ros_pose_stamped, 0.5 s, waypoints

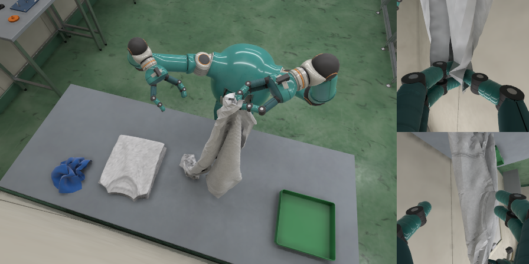R 488 -241 506, 46 70 -55, -84 54 0, 86, tips 0 -52 146, 12 51 147, -12 51 147. L 582 16 713, 55 -78 -29, 82 57 0, 0, tips 0 6 142, 12 -10 145, -12 -9 145. Base. Camera 961 -3 1218, -45 -13 -88, -28 96 1
right_pose: {position: {x: 0.4882, y: -0.2413, z: 0.5063}, orientation: {x: -0.421, y: 0.773, z: 0.225, w: 0.419}}
right_gripper: {position: 0.0863}
right_thumb: {thumb_x: 0.0000, thumb_y: -0.0523, thumb_z: 0.1461}
right_index: {index_x: 0.0115, index_y: 0.0510, index_z: 0.1472}
right_middle: {middle_x: -0.0115, middle_y: 0.0511, middle_z: 0.1472}
left_pose: {position: {x: 0.5824, y: 0.0156, z: 0.7126}, orientation: {x: 0.371, y: 0.714, z: -0.274, w: 0.527}}
left_gripper: {position: 0.0000}
left_thumb: {thumb_x: 0.0000, thumb_y: 0.0063, thumb_z: 0.1419}
left_index: {index_x: 0.0115, index_y: -0.0095, index_z: 0.1452}
left_middle: {middle_x: -0.0115, middle_y: -0.0091, middle_z: 0.1447}
base: {forward: 0.0000, left: 0.0000, turn_left: 0.000}

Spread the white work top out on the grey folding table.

right_pose: {position: {x: 0.4878, y: -0.2585, z: 0.4046}, orientation: {x: -0.422, y: 0.773, z: 0.226, w: 0.417}}
right_gripper: {position: 0.1001}
right_thumb: {thumb_x: 0.0000, thumb_y: -0.0582, thumb_z: 0.1454}
right_index: {index_x: 0.0115, index_y: 0.0573, index_z: 0.1466}
right_middle: {middle_x: -0.0115, middle_y: 0.0574, middle_z: 0.1466}
left_pose: {position: {x: 0.5877, y: 0.0263, z: 0.7354}, orientation: {x: 0.369, y: 0.714, z: -0.273, w: 0.528}}
left_thumb: {thumb_x: 0.0000, thumb_y: -0.0116, thumb_z: 0.1320}
left_index: {index_x: 0.0115, index_y: 0.0082, index_z: 0.1367}
left_middle: {middle_x: -0.0115, middle_y: 0.0068, middle_z: 0.1367}
